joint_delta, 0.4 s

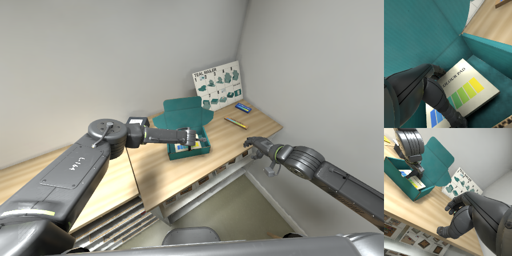R joints -26 66 8 140 35 -47 33, 409 -265 1041, 24 8 -97, 92 29 26, 39, tips 13 13 104, 18 66 106, 3 65 106, -11 66 102, -23 68 92. L joints 76 8 -115 75 39 -63 102, 572 -3 896, 1 1 -100, -99 -15 -2, 81, tips 13 18 99, 18 -94 101, 3 -94 103, -10 -94 100, -24 -88 86. Torso joints 843. Base. Head -3 48. Camera 132 -6 1512, 67 -3 -74, -5 -100 0

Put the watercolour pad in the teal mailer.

R500500500500500500500501t500500500m500500500r500500500l500500500 L473488496463481519503500t498493502i499510503m500506501r501503501l500500500 B500500500 E499500
